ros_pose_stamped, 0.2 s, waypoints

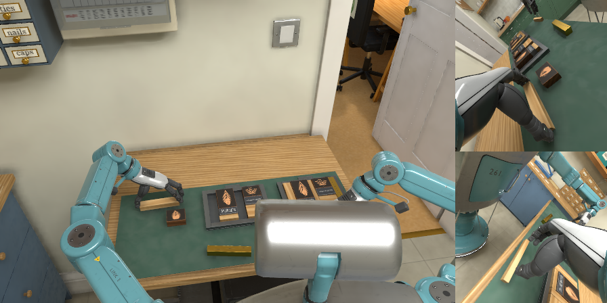R 397 -182 954, 0 -1 -100, -7 100 -1, 64, tips 15 7 124, 21 86 125, 4 86 126. L 623 287 919, 1 -1 -100, -4 100 -1, 96, tips 15 19 119, 21 -112 122, 4 -111 123. Camera -155 171 1729, 77 -10 -63, -15 -99 -3
right_pose: {position: {x: 0.3971, y: -0.1818, z: 0.9540}, orientation: {x: 0.037, y: -0.999, z: 0.003, w: 0.001}}
right_gripper: {position: 0.0644}
right_thumb: {thumb_x: 0.0147, thumb_y: 0.0069, thumb_z: 0.1244}
right_index: {index_x: 0.0209, index_y: 0.0863, index_z: 0.1254}
right_middle: {middle_x: 0.0036, middle_y: 0.0862, middle_z: 0.1256}
left_pose: {position: {x: 0.6232, y: 0.2868, z: 0.9187}, orientation: {x: -0.019, y: 1.000, z: -0.007, w: 0.004}}
left_gripper: {position: 0.0960}
left_thumb: {thumb_x: 0.0153, thumb_y: 0.0189, thumb_z: 0.1194}
left_index: {index_x: 0.0215, index_y: -0.1116, index_z: 0.1217}
left_middle: {middle_x: 0.0042, middle_y: -0.1113, middle_z: 0.1227}

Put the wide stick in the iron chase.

right_pose: {position: {x: 0.3973, y: -0.1810, z: 0.9548}, orientation: {x: 0.038, y: -0.999, z: 0.003, w: 0.001}}
right_gripper: {position: 0.0639}
right_thumb: {thumb_x: 0.0147, thumb_y: 0.0072, thumb_z: 0.1244}
right_index: {index_x: 0.0210, index_y: 0.0861, index_z: 0.1254}
right_middle: {middle_x: 0.0036, middle_y: 0.0860, middle_z: 0.1257}
left_pose: {position: {x: 0.6234, y: 0.2858, z: 0.9298}, orientation: {x: -0.019, y: 1.000, z: -0.006, w: 0.003}}
left_thumb: {thumb_x: 0.0142, thumb_y: 0.0111, thumb_z: 0.1216}
left_index: {index_x: 0.0212, index_y: -0.0999, index_z: 0.1256}
left_middle: {middle_x: 0.0042, middle_y: -0.1046, middle_z: 0.1239}
